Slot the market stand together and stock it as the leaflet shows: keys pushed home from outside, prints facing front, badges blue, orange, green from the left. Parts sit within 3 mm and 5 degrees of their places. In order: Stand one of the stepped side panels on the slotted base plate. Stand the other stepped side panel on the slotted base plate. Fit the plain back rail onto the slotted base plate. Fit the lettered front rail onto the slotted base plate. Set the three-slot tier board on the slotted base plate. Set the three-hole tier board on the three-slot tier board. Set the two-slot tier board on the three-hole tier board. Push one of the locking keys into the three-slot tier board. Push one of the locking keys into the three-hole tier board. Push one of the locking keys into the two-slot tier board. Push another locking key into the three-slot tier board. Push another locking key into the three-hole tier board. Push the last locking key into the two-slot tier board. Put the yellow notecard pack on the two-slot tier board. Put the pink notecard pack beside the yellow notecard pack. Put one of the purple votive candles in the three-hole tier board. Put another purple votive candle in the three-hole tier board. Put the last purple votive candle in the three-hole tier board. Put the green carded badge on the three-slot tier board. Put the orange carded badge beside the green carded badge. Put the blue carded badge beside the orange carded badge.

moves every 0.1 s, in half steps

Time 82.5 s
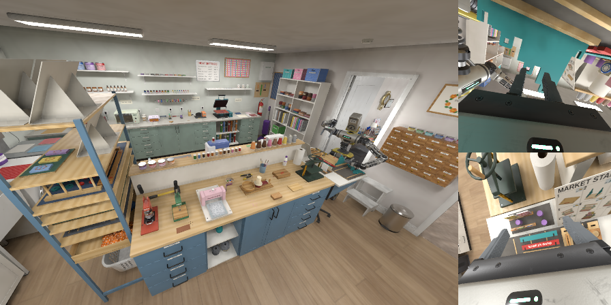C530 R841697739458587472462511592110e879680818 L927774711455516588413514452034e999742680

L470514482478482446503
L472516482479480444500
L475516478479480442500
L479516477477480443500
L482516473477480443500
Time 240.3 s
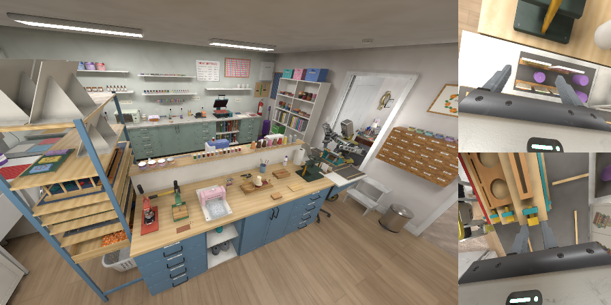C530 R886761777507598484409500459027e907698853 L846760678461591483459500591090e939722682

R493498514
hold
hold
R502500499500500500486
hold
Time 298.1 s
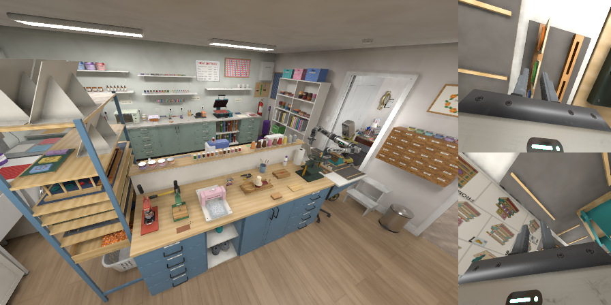C530 R838761797493596474599504490023e889715866 L854788696506597475409496459024e923730703

L500516496
L501506497
hold
L500500500
L500500500500500500476
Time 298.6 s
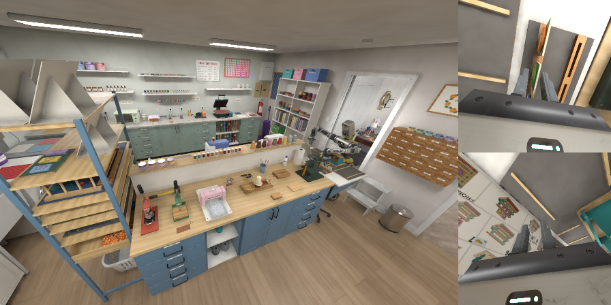C530 R838761797493596474599504490023e889715866 L855791695506597475409495459024e923731702

hold
hold
hold
L500498500
L500484500
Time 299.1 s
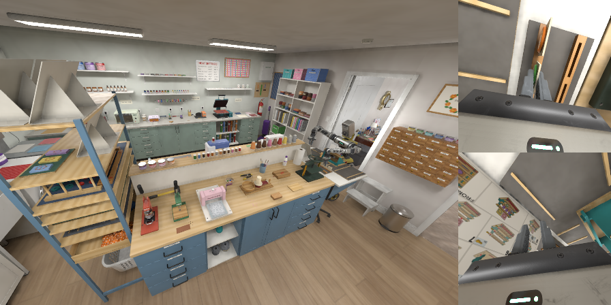C530 R838761797493596475599504490023e889715866 L855790695506597475409496459007e923731702

L500468500
L499464503
L501470502
L500484500
hold
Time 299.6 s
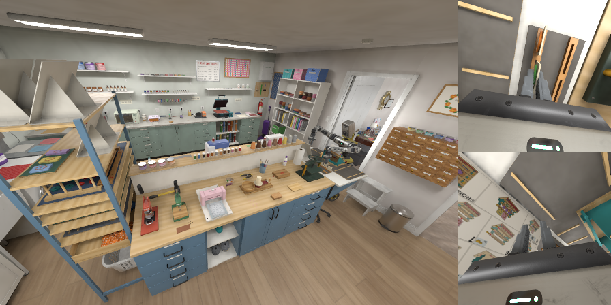C530 R838761797493596474599504490023e889715866 L855783695506597475409495459007e923728703

hold
L500500500
L503496501
L518478505e515476489
L537454510
L555432515
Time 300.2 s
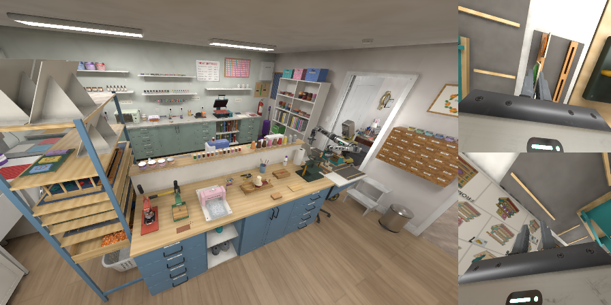C530 R838761797493596474599504490023e889715866 L860776697506597475409495459007e927723700

L566418521501500497500
L571412523
L573410522
L577410521
L580414522e558452487
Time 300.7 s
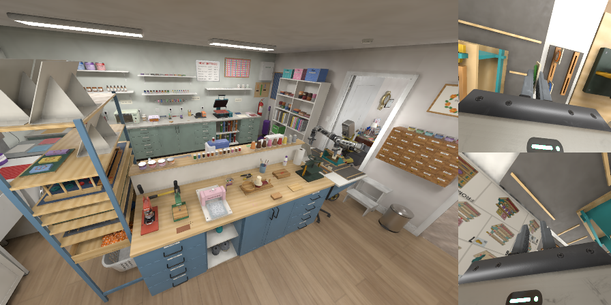C530 R838761797493596474599504490023e889715866 L880753702506597475409495460007e942711692

L589424522503500497500e566448491
L597436522e577450490
L606454521e580466482
L611466523501498497500e577488477
L615476521e576502473
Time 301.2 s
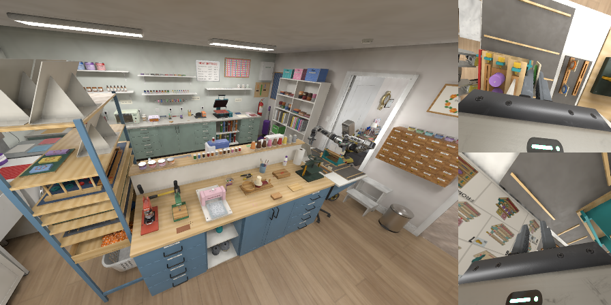C530 R838761797493596474599504490023e889715866 L907739709507597476409497460007e962701687

L615482521e571510473
L614488530500500496500e567508479
L605498543e558500492
L574516568e526490504
L540534591503500497500e489474520
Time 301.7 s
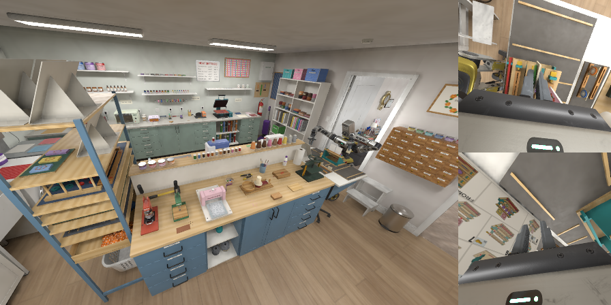C530 R839761797493596475599504490023e889715866 L933739721508597475408498460007e978701684

L508548602e460458538
L484554603e440452553
L475558603e425454564
L474558604504500498500e421460572
L472558604e417468580
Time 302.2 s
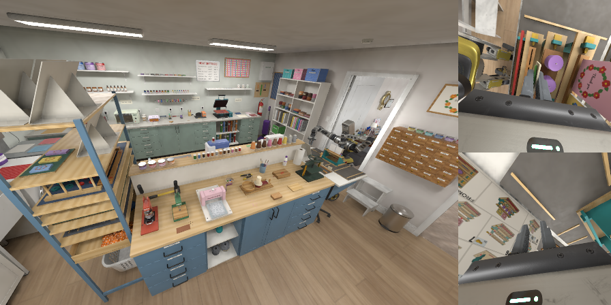C530 R838761797493596475599504490023e889715866 L929754749510596476408500460007e962689699

L471558603e418480587
L474556595e424490584
L479554581e435498575
L488550551502500499500e452504550
L494544522e471508524
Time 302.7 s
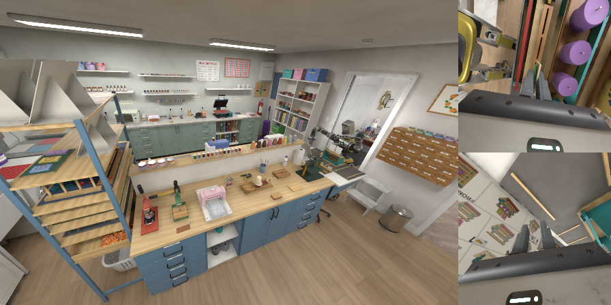C530 R838761797493596474599504490023e889715866 L924768768511596476408500460007e944687719

L498526505
hold
hold
L496504502
L495508502503498501500
L497510503
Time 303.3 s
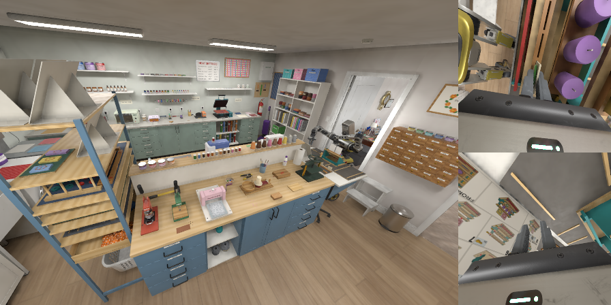C530 R838761797493596474599504490023e889715866 L923771768511597477409501459007e941688720

L500510500
L500510500
L500510500
hold
hold
